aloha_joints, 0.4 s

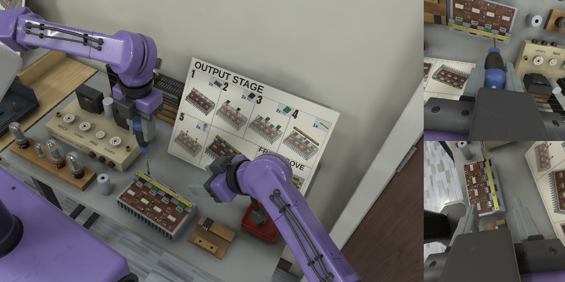R joints 93 70 89 127 -48 -61 -22, 414 -96 1009, 6 70 -71, 100 -6 3, 52. L joints 116 35 84 110 -29 -111 -66, 410 73 1066, -3 0 -100, -5 100 0, 29. Torso joints 732. Base. Camera 10 -355 1709, 55 33 -76, 56 -83 4
[2.025, 0.612, 1.465, 1.928, -0.511, -1.945, -1.156, 0.30, 1.624, 1.219, 1.546, 2.225, -0.830, -1.060, -0.384, 0.55, 0.732, 0.000, 0.000, 0.000]

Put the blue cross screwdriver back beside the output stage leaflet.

[2.018, 0.609, 1.502, 1.912, -0.477, -2.001, -1.309, 0.00, 1.254, 1.159, 1.698, 2.278, -0.611, -0.438, -1.001, 0.55, 0.733, 0.000, 0.000, 0.000]
